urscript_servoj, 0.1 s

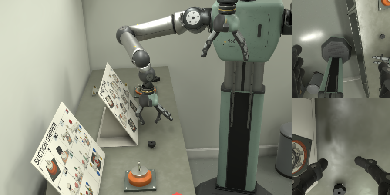R joints 23 79 -39 123 -83 -17 11, 347 -400 66, 0 1 -100, -46 89 1, 46, tips 0 -33 145, 23 101 131, 0 31 147, -23 100 131. L joints 147 -4 -121 85 -60 60 -91, 482 -55 452, 0 0 -100, 0 -100 0, 126, tips 0 76 145, 23 -74 147, 0 -74 147, -23 -74 147. Torso joints 821. Base. Camera 1694 53 826, -86 -30 -41, -30 95 -5
servoj([0.4096, 1.3765, -0.6755, 2.1534, -1.4496, -0.2888, 0.1867]) # right
rq_move(162) # right
set_thumb([0.000, -0.033, 0.145]) # right
set_index([0.023, 0.101, 0.131]) # right
set_middle([0.000, 0.031, 0.147]) # right
set_ring([-0.023, 0.100, 0.131]) # right
servoj([2.5743, -0.0618, -2.1114, 1.4895, -1.0447, 1.0439, -1.5864]) # left
rq_move(0) # left
set_thumb([0.000, 0.076, 0.145]) # left
set_index([0.023, -0.074, 0.147]) # left
set_middle([0.000, -0.074, 0.147]) # left
set_ring([-0.023, -0.074, 0.147]) # left
set_torso([0.821])
set_base([0.000, 0.000, 0.0000])

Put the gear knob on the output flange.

servoj([0.6906, 1.3199, -0.9438, 2.0857, -1.4570, -0.2807, 0.0643]) # right
rq_move(161) # right
set_index([0.023, 0.104, 0.128]) # right
set_middle([0.000, 0.032, 0.147]) # right
set_ring([-0.023, 0.103, 0.129]) # right
servoj([2.5726, -0.0631, -2.1121, 1.4878, -1.0447, 1.0440, -1.5870]) # left
set_base([0.000, 0.000, 0.0005])
